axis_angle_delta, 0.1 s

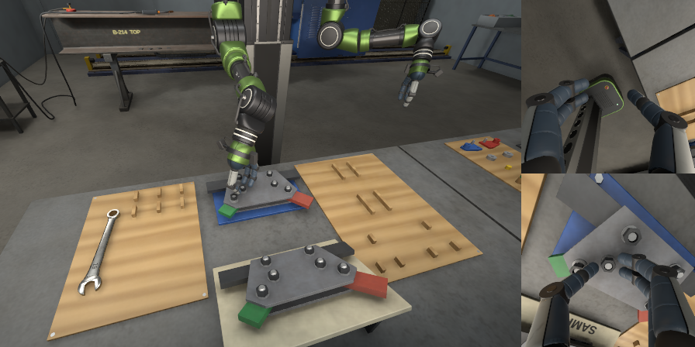R 570 -268 57, -2 2 -100, -65 76 3, 27, tips 0 -22 145, 12 22 146, -12 23 146. L 349 452 164, -1 0 -100, 83 -56 0, 55, tips 0 37 146, 12 -35 146, -12 -36 146. Base. Camera 1085 -387 537, -73 25 -63, 29 96 4

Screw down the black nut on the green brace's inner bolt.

right position: 0.0 -0.1 -0.2; rotation: 0.09 -0.04 1.00 7.0; gripper: 2.0; thumb: 0.0 0.4 0.0; index: 0.0 -0.5 0.0; middle: 0.0 -0.4 0.0
left position: 0.0 0.0 0.0; rotation: 0.03 -1.00 0.08 0.1; gripper: 5.5; index: 0.0 0.0 0.0; middle: 0.0 0.0 0.0
base: 0.0 0.0 0.0
